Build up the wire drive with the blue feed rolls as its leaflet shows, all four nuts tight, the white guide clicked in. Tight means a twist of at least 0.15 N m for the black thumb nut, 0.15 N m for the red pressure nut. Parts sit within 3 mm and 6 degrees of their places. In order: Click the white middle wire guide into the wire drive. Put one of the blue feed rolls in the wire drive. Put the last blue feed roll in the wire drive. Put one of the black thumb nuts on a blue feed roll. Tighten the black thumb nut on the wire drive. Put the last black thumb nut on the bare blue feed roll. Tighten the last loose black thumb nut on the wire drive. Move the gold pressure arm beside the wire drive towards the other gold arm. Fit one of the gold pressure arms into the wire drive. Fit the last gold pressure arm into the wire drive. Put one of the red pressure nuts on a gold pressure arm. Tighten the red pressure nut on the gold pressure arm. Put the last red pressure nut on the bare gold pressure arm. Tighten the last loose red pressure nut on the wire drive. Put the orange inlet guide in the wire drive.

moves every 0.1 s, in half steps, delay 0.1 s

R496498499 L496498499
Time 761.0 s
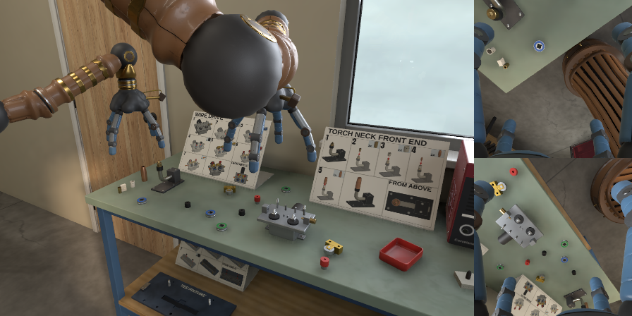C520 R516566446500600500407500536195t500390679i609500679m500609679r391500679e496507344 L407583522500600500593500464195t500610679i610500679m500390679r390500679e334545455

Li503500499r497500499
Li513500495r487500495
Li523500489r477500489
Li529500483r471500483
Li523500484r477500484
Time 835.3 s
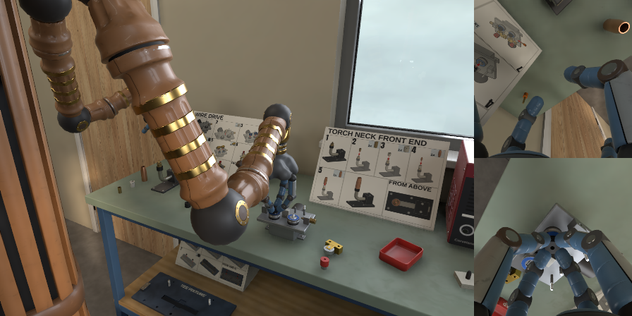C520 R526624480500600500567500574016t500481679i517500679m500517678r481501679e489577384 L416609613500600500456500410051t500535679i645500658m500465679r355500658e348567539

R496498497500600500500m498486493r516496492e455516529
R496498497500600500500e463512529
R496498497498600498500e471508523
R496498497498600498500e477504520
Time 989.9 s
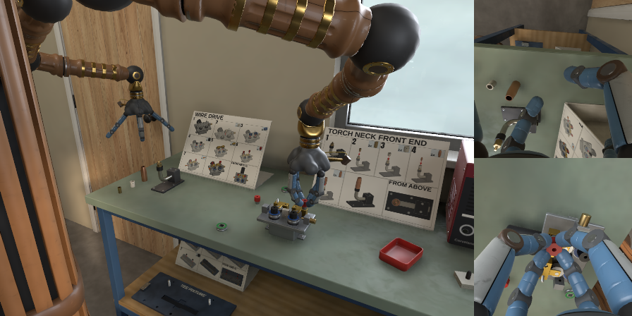C520 R550621483500600499409500458016t500484678i518500679m500520679r482499679e556501391 L382608621500600499466501594050t500535679i646500657m500465679r354500658e301514558

R498498498500594498500t500515491i474500485m501475485r525501485e491528492
R498498500500594498500t500518489i471501481m500471482r529501481e491530492
R498498500500596500500e490534490
R498498500502598500500i470501481e488534489
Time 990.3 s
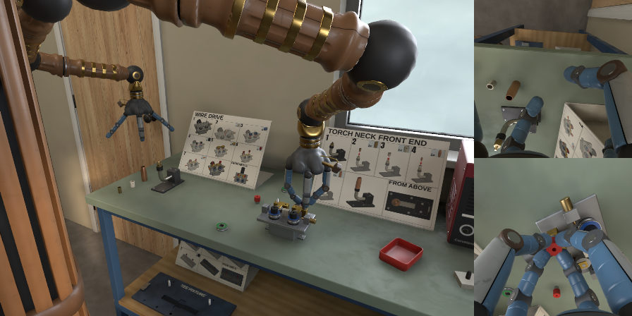C520 R550621483500600499404500528016t500484678i518500679m500520679r483499679e554507388 L382608621500600499466501594050t500535679i646500657m500465679r354500658e301514558

R498498500502600500500r529502481e486536489
R500498500500600500500e486538491
R500498500500598500500e483540492
R500498502500598498500e481542492
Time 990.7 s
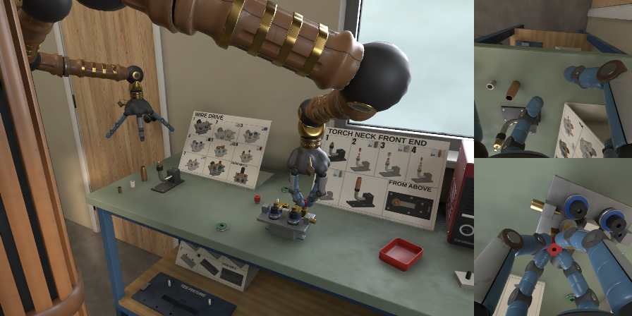C520 R551621483499600499450500587016t500484678i518500679m500519679r483499678e552515384 L382608621500600499466501594050t500535679i646500657m500465679r354500658e301514558

R500498502500598498500e481542494
R500498500502598498500e479542494
R502498500502600498500e477544493
R502498502500600500500e476546497
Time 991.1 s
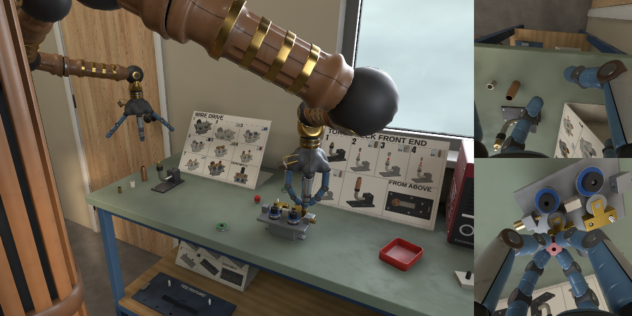C520 R551621483500600500524500597016t500484678i518499679m500519678r483499679e547524381 L382608621500600499466501594050t500535679i646500657m500465679r354500658e301514558

R502498502500600500500e474546499
R502498502500602498500e470546498
R502498500500604498500t500519488i470503481m500473483e467548499
R504498501500604498500e465550501
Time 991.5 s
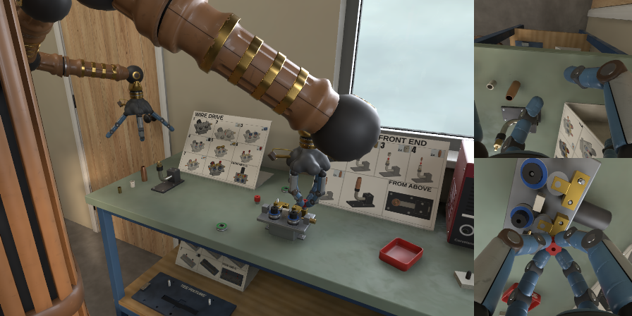C520 R551621483499600499580501560016t500483678i518499679m500519678r483499679e541534380 L382608621500600499466501594050t500535679i646500657m500465679r354500658e301514558

R504498501500604498500e464550505
R504498501500604498500e462548506
R504498499500604498500e460548508
R504498499500604498500e457548511
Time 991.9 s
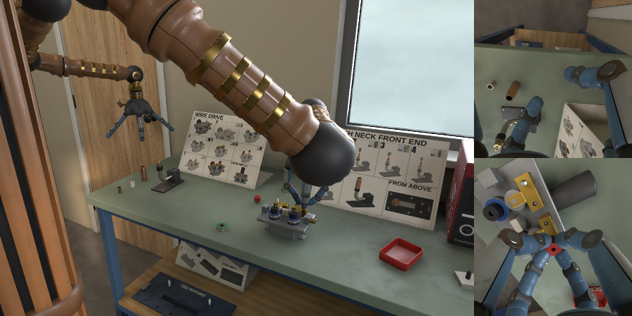C520 R551621483499600500597501475016t500483678i517500679m499519678r482499679e533546380 L382608621500600499466501594050t500535679i646500657m500465679r354500658e301514558

R502498498500594498500e460542514
R502498498500580498500t500518489i474501484m502476485r527503483e467534513
R502498498498562498500t500508495i488500493m501488494r513501493e475526513
R503498496498540498500t500499500i500499500m500499500r500499500e483516511
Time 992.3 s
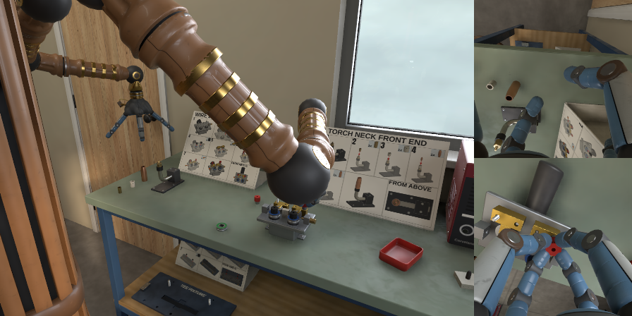C520 R551621483499600500564501423016t500484678i517500679m499519678r482499679e524555382 L382608621500600499466501594050t500535679i646500657m500465679r354500658e301514558

R503498496500490498500t500499500i501500500m500501500r499500500e506494501
R502498498500432498500t500499500i501500500m500501500r499500500e534468493
R500500498500398498500t500499499i502500499m501502499r499501499e549452492
R501498496500390500500t500497499i504500499m501504499r497501499e551446492
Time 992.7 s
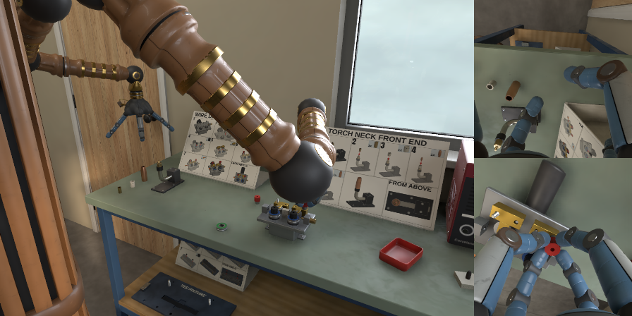C520 R551621483500600500569500427020t500481679i519500679m498521679r479497680e525554382 L382608621500600499466501594050t500535679i646500657m500465679r354500658e301514558

R501498496500392502500t500495500i505500500m501505500r496503499e548446496
R500498498502394502500t500495500m501503500e545448499
R498498498502394502500m501500500r498501500e541448500
R499498496500396500500t500499500m500499500e538448504
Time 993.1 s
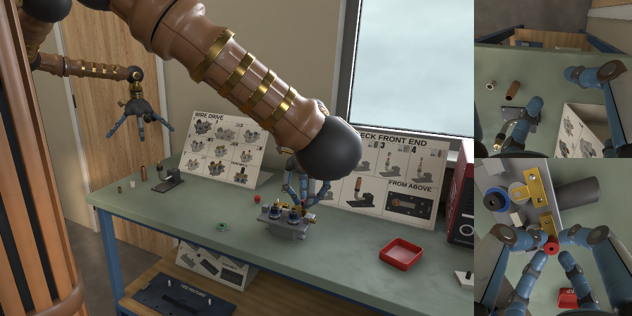C520 R551621483500600500599500511030t500475679i524500679m500525679r475500679e535543380 L382608621500600499466501594050t500535679i646500657m500465679r354500658e301514558

R501498496500398500500t500501500r501500500e535450507
R500498498500398502500e533452509
R498498498500398502500e531452510
R498498498502398502500e528452512
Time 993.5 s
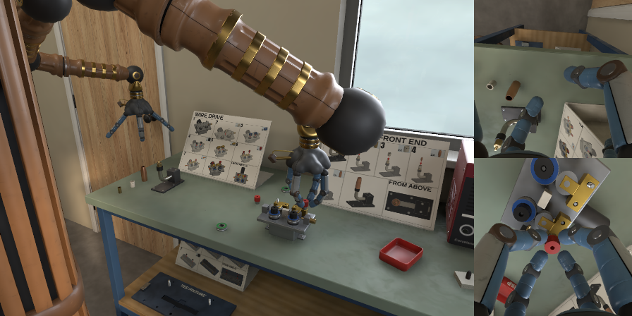C520 R551621483500600500561500579029t500475679i524500679m500524679r476500679e543532380 L382608621500600499466501594050t500535679i646500657m500465679r354500658e301514558

R499498496502398502500e524454513
R501498496500400500500e521458515
R500498498500402500500e521460517
R498498498500404500500e519460518
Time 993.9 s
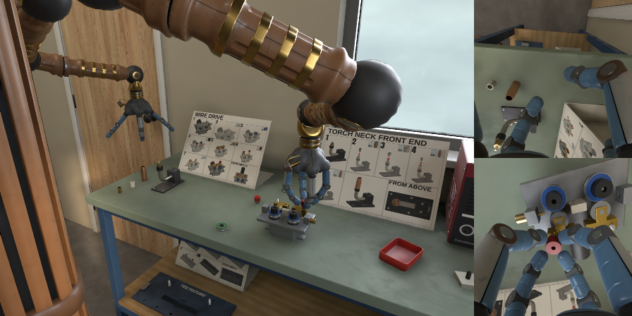C520 R551621483500600500488500599029t500476679i524500679m500524679r476500679e549521382 L382608621500600499466501594050t500535679i646500657m500465679r354500658e301514558

R499498496500404500500e517462516
R499498496500402502500e515464517
R500498498500402502500e514464519
R501498496500402500500e512464519
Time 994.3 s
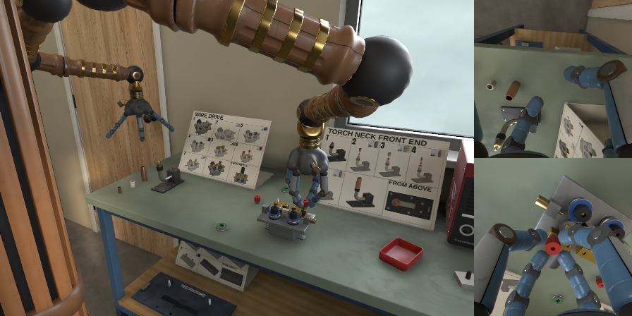C520 R550621483500600500430500571029t500476678i524500679m500524679r476500679e552513385 L382608621500600499466501594050t500535679i646500657m500465679r354500658e301514558

R499500496500404500500e510468519
R498498498502404500500e508470518
R500498498500402500500e508472518
R500498498500412500500t500504500i495500500m500496500r504500500e507476518
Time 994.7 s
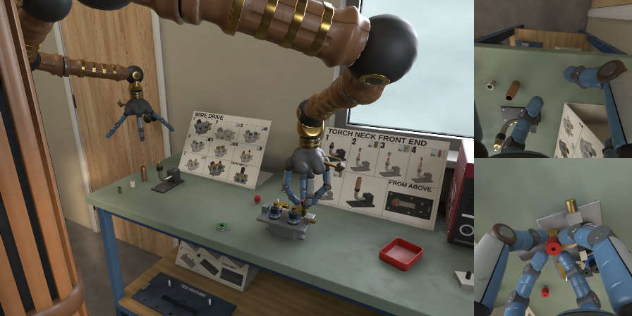C520 R550621483500600500400500495029t500476678i524500679m500524679r476500679e555505389 L382608621500600499466501594050t500535679i646500657m500465679r354500658e301514558

R500498498500440500500r505500500e503484513
R500498498500466500500t500504500i494500500m500495500r505500500e502492509
Rt500504500i494500499m501500500r505500500e501498506
Rt500504500i499500499m501500500r505500500
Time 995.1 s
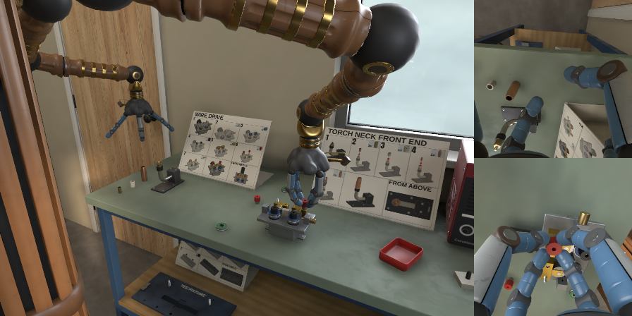C520 R550621483501600500411500455022t500480679i520500680m499521679r480500679e556501391 L382608621500600499466501594050t500535679i646500657m500465679r354500658e301514558

Rt500504500r500500499
Rt500502499i493500497m500494498r505500497
R499498496500514500500t500508495i483500492m500485492r515500492
R499498496500552500500t500512492i476500487m500478488r522500488
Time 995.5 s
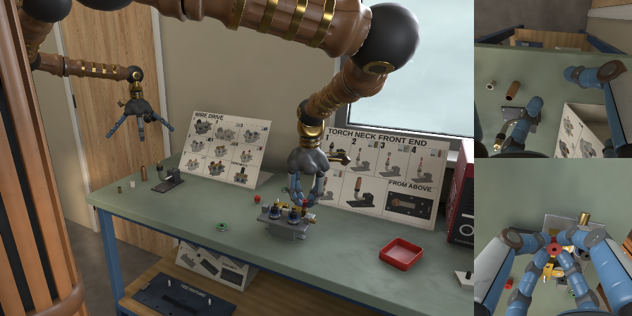C520 R550621483500600500410500457019t500482679i520500679m499521679r481500679e556501391 L382608621500600499466501594050t500535679i646500657m500465679r354500658e301514558

R499498496502584500500t500515491i474501485m501476486r525500486e492526490
R498498498502596500500t500516490i472502482m500474484r526500483e492530490
R498498498500598500500t500518489i470502480m500472482r529500481e491534492
R498498498500598500500e489536492
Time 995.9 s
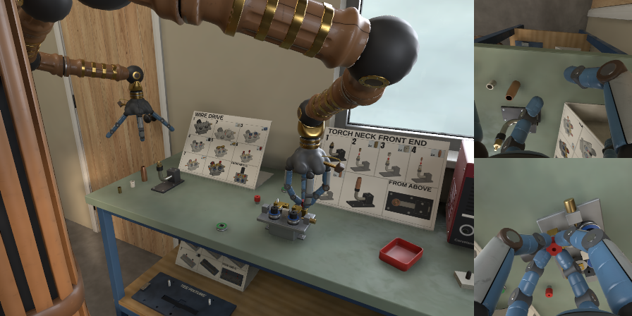C520 R550621483500600500402500518016t500483678i518499679m500520678r483500679e555505388 L382608621500600499466501594050t500535679i646500657m500465679r354500658e301514558

R498498500500598500500e488536491
R498498500500598500500t500517489e486538491
R498498500500598500500i470504481r528500482e484538490
R498498500500600500500e484538490
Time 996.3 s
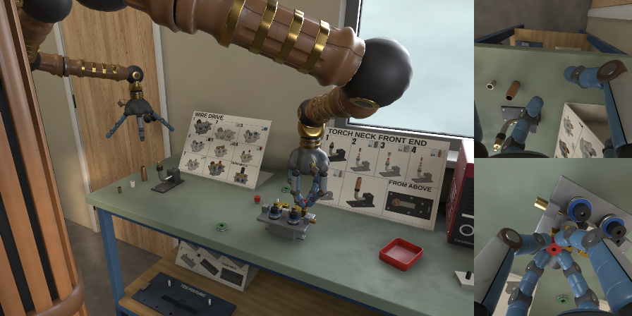C520 R551621483500600499441500581016t500483678i518498679m500519678r483500679e552513385 L382608621500600499466501594050t500535679i646500657m500465679r354500658e301514558

R498498500500600498500e481540492
R500498500500598498500e481542492
R500498500502594500500e481540494
R502496500502580500500
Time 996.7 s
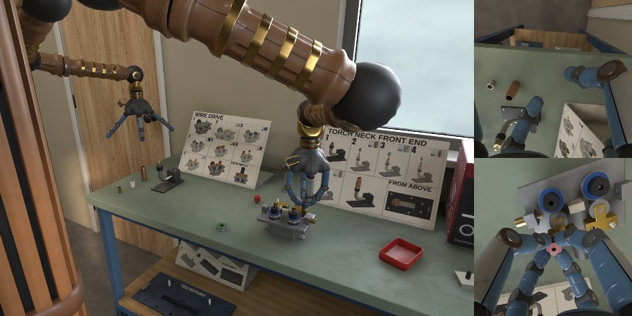C520 R551622483500600499504501600016t500483678i518498679m500519678r483499679e548522382 L382608621500600499466501594050t500535679i646500657m500465679r354500658e301514558

R502498500500566500500
R502498500500562498500i470505481m500474483
R502498500500562498500
R502498500500562498500e485526503
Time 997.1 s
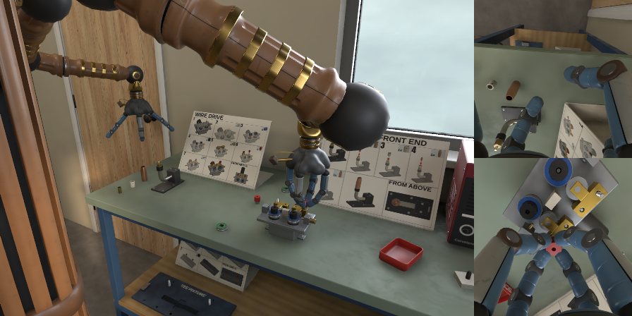C520 R551622483499600500562501579016t500483678i518498679m500519678r483499679e544530380 L382608621500600499466501594050t500535679i646500657m500465679r354500658e301514558

R502498500500562498500e485522503
R504498501502562498500i470506481e483526503
R504498501502560500500e481528504
R504498501500560500500e481530504
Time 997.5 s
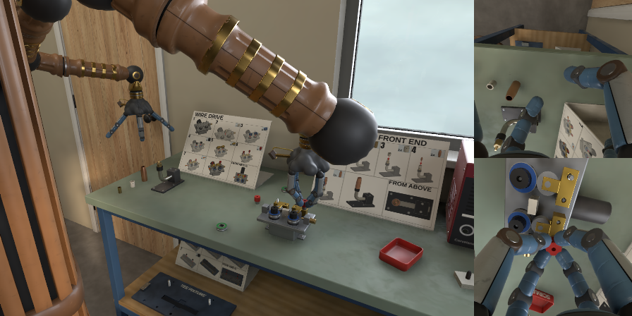C520 R551622483500600500588501547016t500483678i518498679m500519678r483500679e540536380 L382608621500600499466501594050t500535679i646500657m500465679r354500658e301514558

R504498501500562498500i470508481r528498482e480530506
R504498501500564498500e479528504
R504498501500562498500m497474484e476528505
R504498501500562498500e476528507
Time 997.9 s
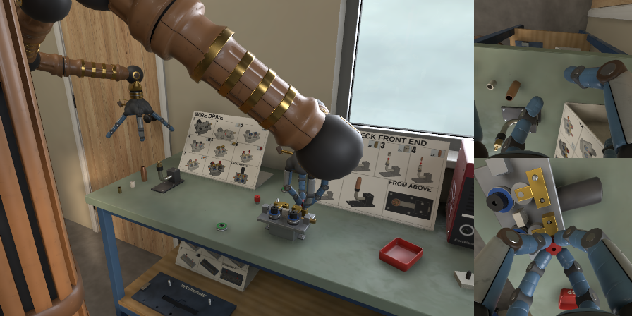C520 R551622482499600500600501495016t500483678i518497679m502519678r483501679e535543380 L382608621500600499466501594050t500535679i646500657m500465679r354500658e301514558

R504496501500558498500i470510481m495474484r528495482e478526508
R500500498500498500500i471511481m494474484r528493481e501498504
hold
Rt501517489i471512480m493474483r528492481
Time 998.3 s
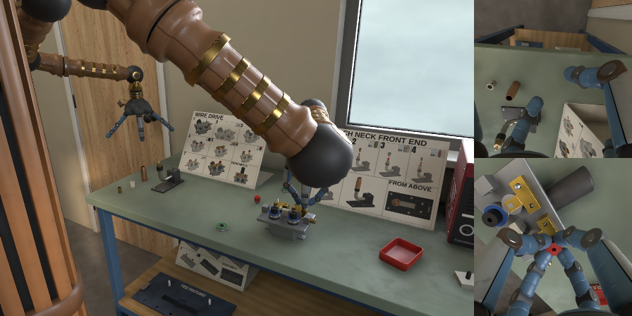C520 R550622483499600500598501478016t500484677i518497679m502519678r483502679e532546380 L382608621500600499466501594050t500535679i646500657m500465679r354500658e301514558

hold
hold
R500498498500510500500
R500498498500518500500
Rt501517490i471512481m493474484r529491481
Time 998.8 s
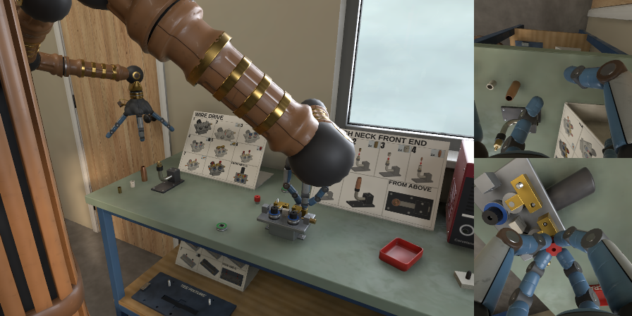C520 R550622483499600499597501476016t500484677i518498679m502519678r483502679e532546380 L382608621500600499466501594050t500535679i646500657m500465679r354500658e301514558

hold
Rt501517490i471513481m492474484
R500500498500504500500
hold
